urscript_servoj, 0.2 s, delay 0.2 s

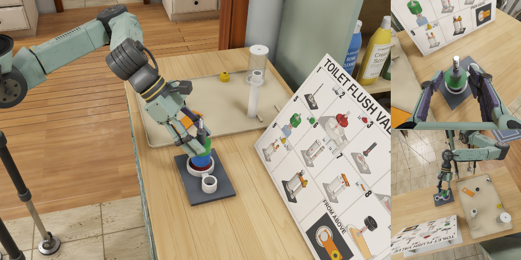R joints -28 98 71 120 110 80 -60, 690 -312 963, 56 -38 -74, -57 -82 -1, 56. Torso joints 579. Base. Camera 513 -931 1565, 19 72 -66, 97 -25 1
servoj([-0.4810, 1.7172, 1.2398, 2.0993, 1.9173, 1.4027, -1.0490])
rq_move(135)
set_torso([0.579])
set_base([0.000, 0.000, 0.0000])

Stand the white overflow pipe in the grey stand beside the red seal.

servoj([-0.5271, 1.7631, 1.1336, 2.1456, 1.8176, 1.4613, -1.0571])
rq_move(155)
